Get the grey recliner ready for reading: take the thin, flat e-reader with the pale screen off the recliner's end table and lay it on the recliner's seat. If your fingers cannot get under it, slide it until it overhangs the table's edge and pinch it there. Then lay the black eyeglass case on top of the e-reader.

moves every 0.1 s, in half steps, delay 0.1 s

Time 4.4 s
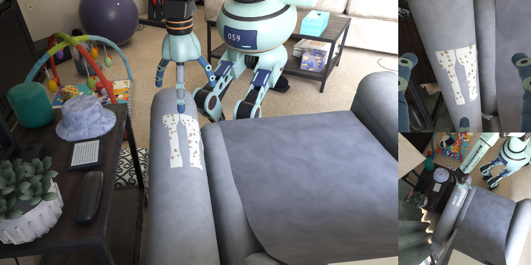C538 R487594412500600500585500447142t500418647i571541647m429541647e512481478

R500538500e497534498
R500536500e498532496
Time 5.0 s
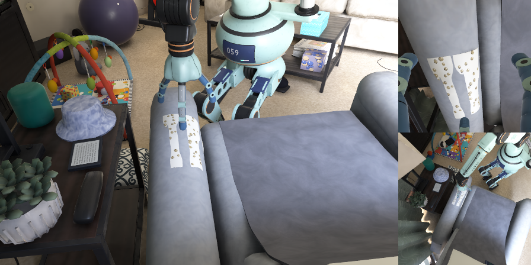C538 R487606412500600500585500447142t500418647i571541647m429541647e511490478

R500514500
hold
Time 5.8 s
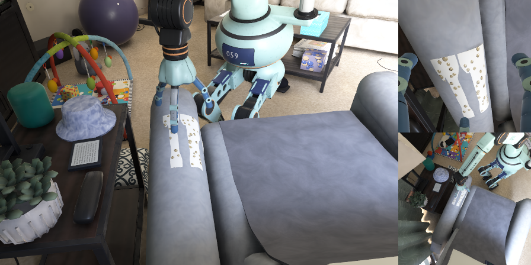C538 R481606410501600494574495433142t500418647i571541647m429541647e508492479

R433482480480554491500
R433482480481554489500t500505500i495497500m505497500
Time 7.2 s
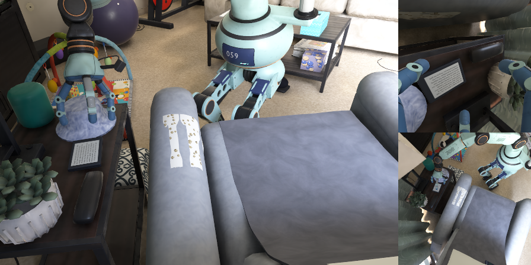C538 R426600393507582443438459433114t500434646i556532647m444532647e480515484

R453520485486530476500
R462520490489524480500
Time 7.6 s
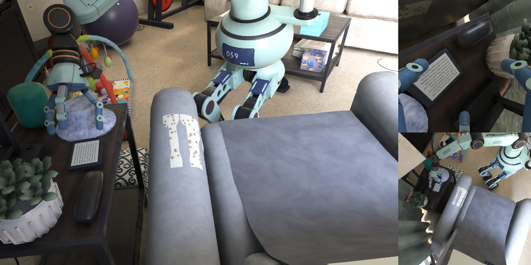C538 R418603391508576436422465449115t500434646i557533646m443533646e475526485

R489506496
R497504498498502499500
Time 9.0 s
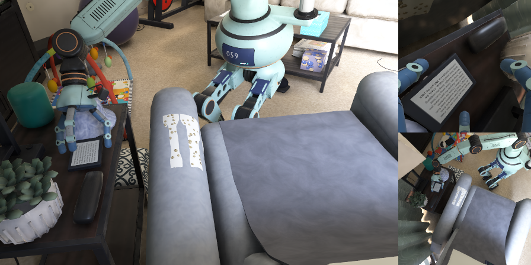C538 R422617388510577437421468448115t500434646i557533646m443533646e475538483

R499514502t500508500i494497500m506497500
R500510500i491495500m509495500
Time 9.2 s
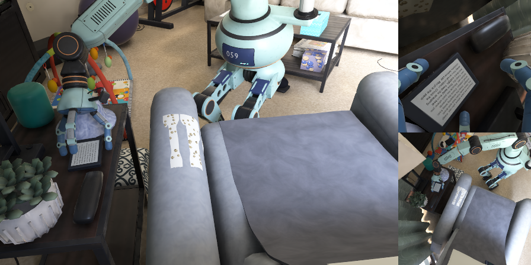C538 R422619388510577437421468448113t500436646i556532646m444532646e475539483

R501510498t500513500i489494500m511494500
R501508498t500508500i489494500m511494500
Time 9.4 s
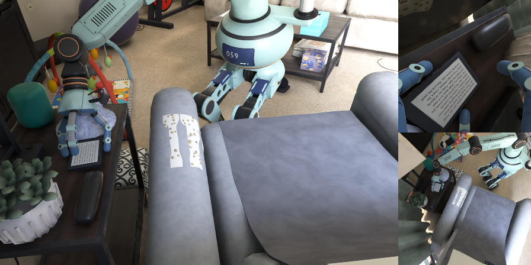C538 R422620388510577437421468448098t500443646i549528646m451528646e475540483

Ri489494500m511494500
Rt500492500i490494500m499500500
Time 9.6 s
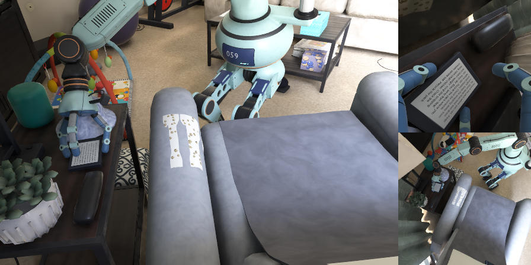C538 R422620388510577437420468448088t500446646i543525646m455527647e475540483

R500504500t500496501i498499500m504496500
Rt500501500i496497499m508493499
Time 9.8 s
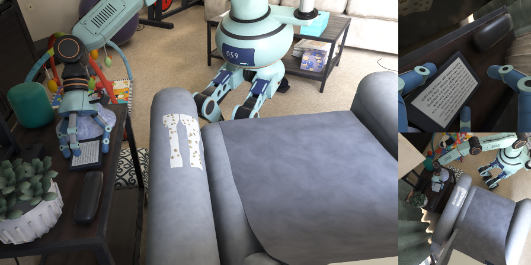C538 R422620388510577437420468449086t500445647i538522646m454527647e475540483

Rt500506501i493496499m513491499
R500502500t500506500
R500488500t500512499i489494498m516489498
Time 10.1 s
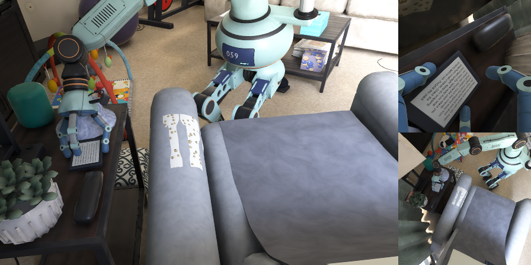C538 R422620388511577437420468449081t500445647i535520646m457527647e475540483

R500468500t500514498m514487497
R500442500
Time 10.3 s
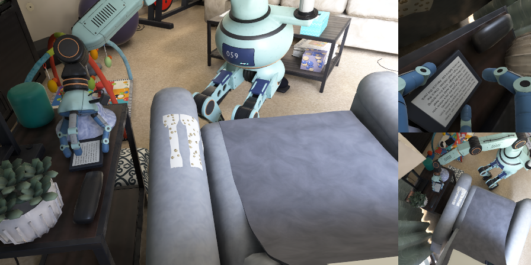C538 R422619388510577437420468448075t500446647i529517645m460527647e475537483

R508430502t500512499m511484497
R535432506500496500500
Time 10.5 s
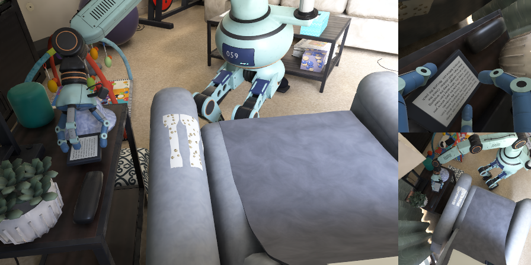C538 R422612388510577436420468449072t500447646i526515644m460528647e476530483

R567442508500492500500
R587460513502490501500m510483497
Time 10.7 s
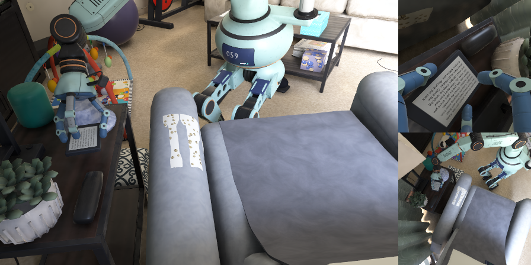C538 R425606389511576436421468448072t500447646i526515644m460528647e477525484

R600474514502488501500
R605486514501488498500m510482497
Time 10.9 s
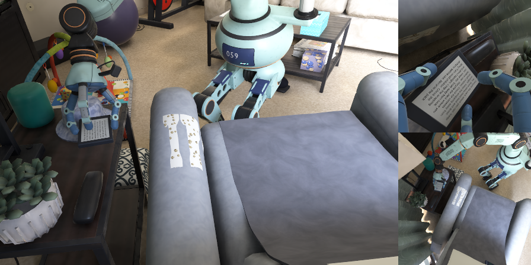C538 R438601391513576437424467444072t500446646i526515644m459527647e484509484

R605490514501488498500
R606494516501488498500
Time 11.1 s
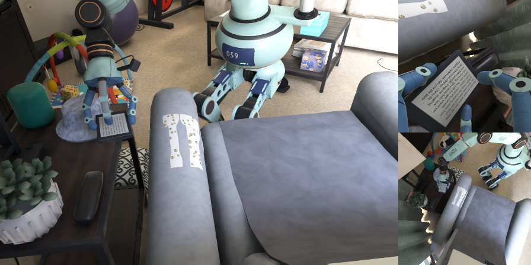C538 R449600392516576437426467441073t500446646i526515644m459526647e489501484

R606496516501488498500
R604500516503488499500
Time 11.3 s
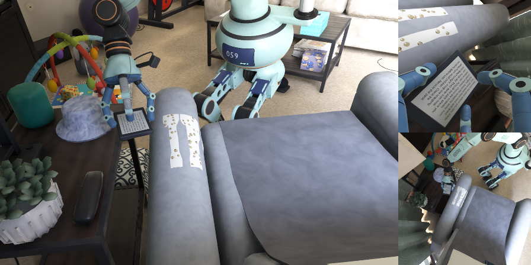C538 R461599394518576438428467438073t500446646i526515644m458526647e494496485

R608500516503486499500
R606500516500488500500
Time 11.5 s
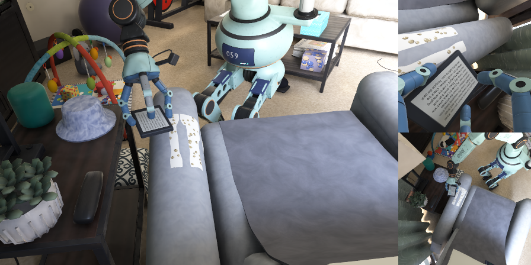C538 R473599395521577439431468435073t500446646i526515644m458526647e498491485

R603502517500488500500
R603506517501488498500
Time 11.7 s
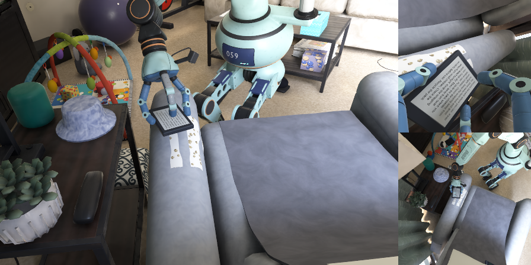C538 R482600397523577440434467433073t500446646i526515644m458526647e501489485

R604510516501488498500
R601514516501488498500
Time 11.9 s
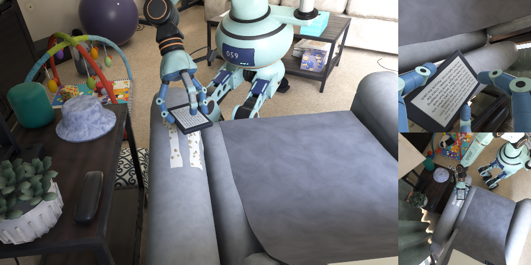C538 R493600399526577441437467430073t500446646i526515644m458526647e505486485

R601520516501488498500
R600524514500488500500
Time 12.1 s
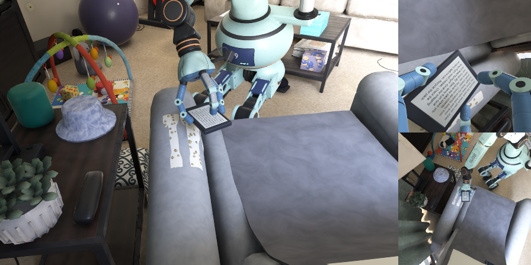C538 R508602401529577443440468427073t500446646i526515644m458526647e511485484

R600528514500488500500
R599534515500488500500
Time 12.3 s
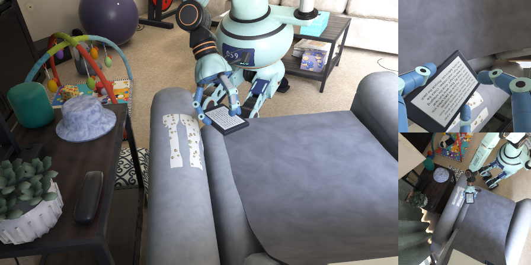C538 R519605402531577444444467424073t500446646i526515644m458526647e514485482

R599538515500488500500
R596540513501490498500
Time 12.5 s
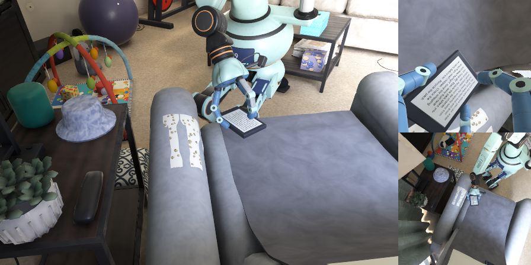C538 R527608403533577445446467422073t500446646i526515644m458526647e516485481

R595544515501488498500
R593542514500488500500
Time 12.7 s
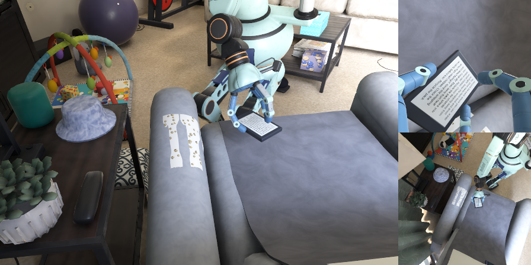C538 R541614405536577447450468420073t500446646i526515644m458526647e522489476

R593542514500490500500
R591540515500492500500
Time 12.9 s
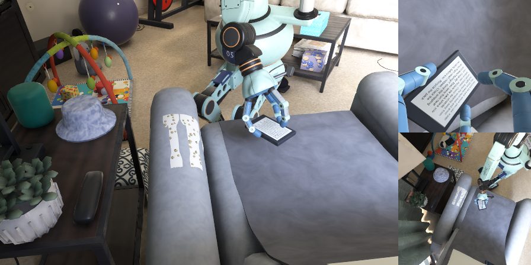C538 R551619407538577449454468417073t500446646i526515644m458526647e526492473

R580538513500494500500
R563540511
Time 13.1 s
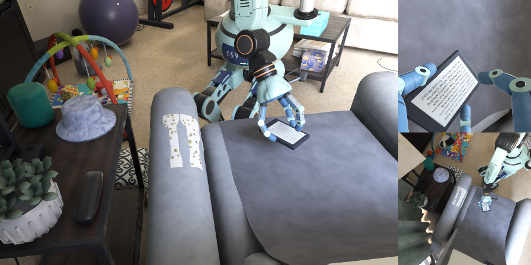C538 R559622408539577449456468416073t500446646i526515644m458526647e528494471

R544546507501498498500
R523546504
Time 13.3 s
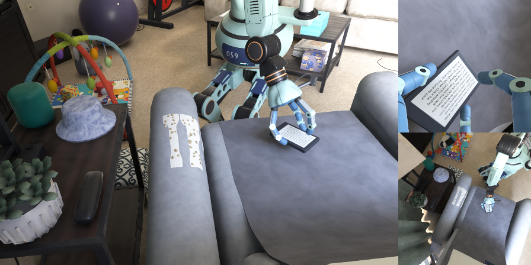C538 R566627409540577450457468416073t500446646i526515644m458526647e532497469

R510540503
R502528501
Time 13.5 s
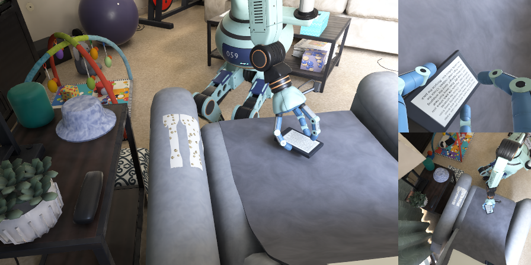C538 R569633409541577451457468416073t500446646i526515644m458526647e534503465

R498518499
R498510499
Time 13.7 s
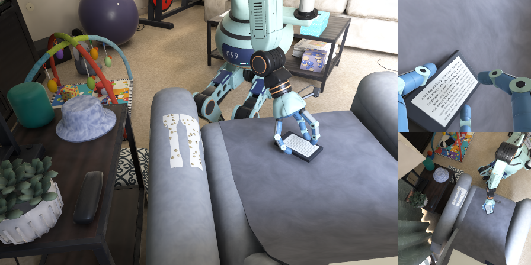C538 R570636409541577450457468415073t500446646i526515644m458526647e534505464

hold
hold
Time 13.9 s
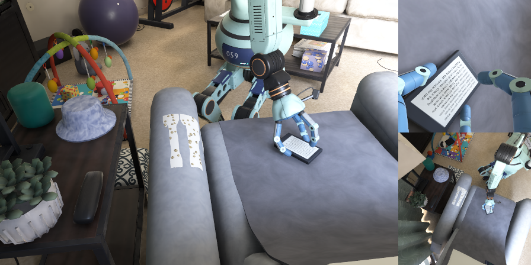C538 R569637409541577451457468415073t500446646i526515644m458526647e534506464

Rt500506500m506493499
R501500498t500499500m500500501
R501498498t500498500i502501500m498501500
R501494498t500496500i504502500m497502500
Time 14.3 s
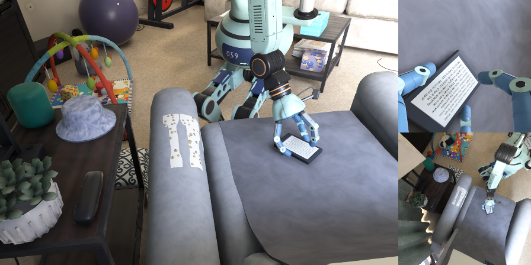C538 R570637409541577451457468415076t500444646i526515644m456527647e534505464

R501480498t500490500i515509502m491504500
R498464499t500485500i528516503m485507500
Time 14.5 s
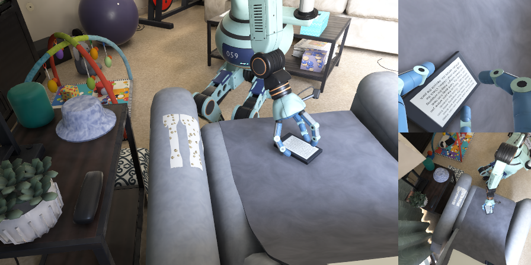C538 R570635409541577450457468416084t500440646i530518645m454528647e534504465

R490446497t500490500m489505500
R478434490498502499500t500499500i517510500
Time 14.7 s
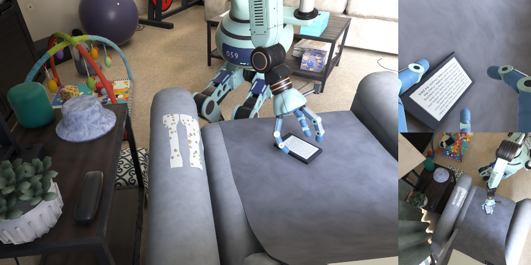C538 R569629408541577450457468416112t500431647i549528647m444533647e534499467

R453434482497508498500t500504500m499500499
R429442476495512497500
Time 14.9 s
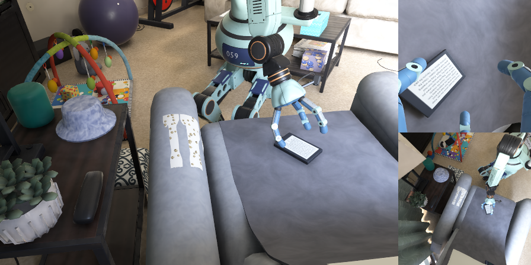C538 R564622407540576448454467417115t500433647i555532647m443533647e531494471

R417446469493514496500i502501500
R417448469492516493500t500510500i495497500m505497500
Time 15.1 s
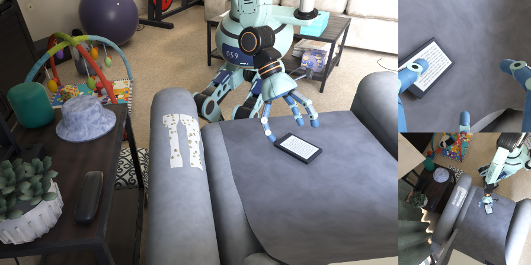C538 R557617404538574445451466420115t500434647i556532647m443533646e529491473

R413450467491518495500t500513500i490494500m511494500
R413456467493516496500i490494500m511494500
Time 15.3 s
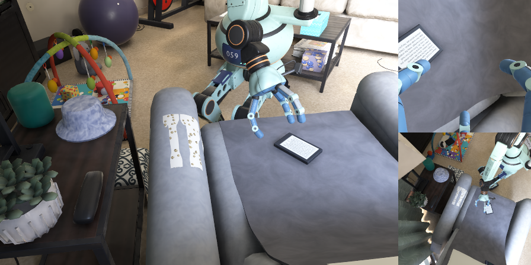C538 R548611401537572441445465424108t500439647i554531647m446532646e525489476

R410462467493516496500t500506500i491494500m510494500
R409468466492516498500t500503500i496497500m505497500
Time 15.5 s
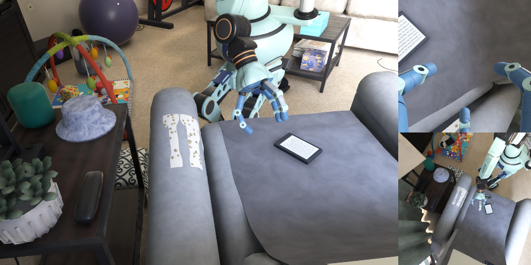C538 R535605396533569436439464430090t500447647i546526647m454527646e519486479

R405474464492518498500t500503500i496498500m504498500
R405480464491518495500t500495500i497499500m503498500
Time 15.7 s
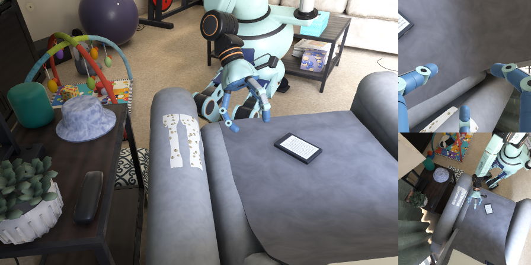C538 R525602392530567432434463435086t500449647i544525647m457525646e516487480

R402486465490516497500t500501500i491495499m508495499
R402490465492516498500t500502500i498499500m502498500
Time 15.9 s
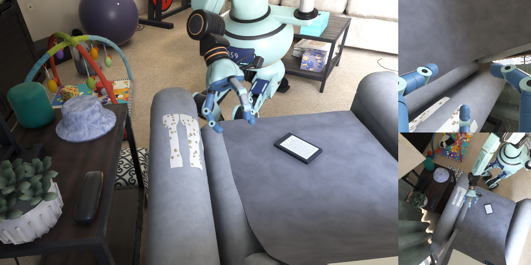C538 R514601388527564428430462440083t500446647i541524646m459524646e512488480

R401494464492518498500t500509500i495497500m505497500
R401498464489518499500t500501500i502501501m498501501
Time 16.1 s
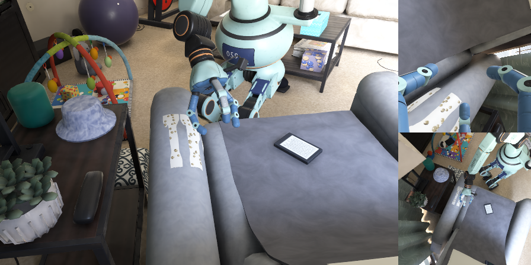C538 R503600384523562425426461446077t500451647i539522646m461522646e508491480

R402500465491518500500t500501500i503502500m497502500
R407500465491518500500
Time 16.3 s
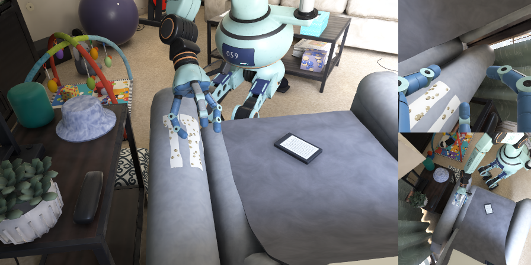C538 R492600380518559421422460452077t500451647i539523647m461523647e504495479

R407502465491516500500m497502500
R404504466491516500500
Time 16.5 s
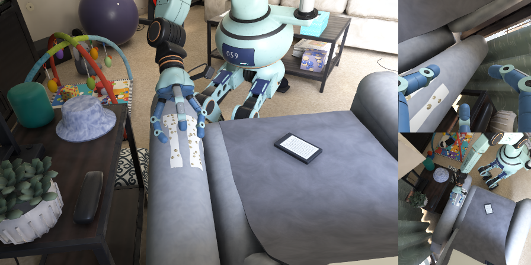C538 R481600376514556419419459458080t500451647i541524647m459524646e501499478

R405506464491518500500i501500500
R405508464491518500500
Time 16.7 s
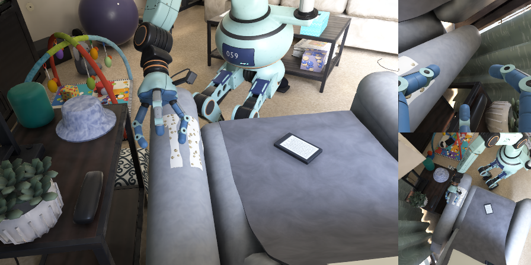C538 R473600374510554417417458463081t500451647i542524646m458524646e499502477

R405512464491516500500
R405514464490516501500
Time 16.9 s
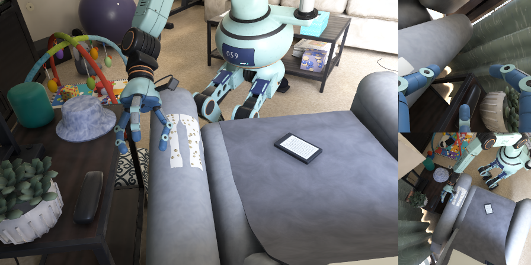C538 R460601369504551414414457471081t500451647i542524646m458524647e493511476

R410518467490518501500
R420518471491516500500
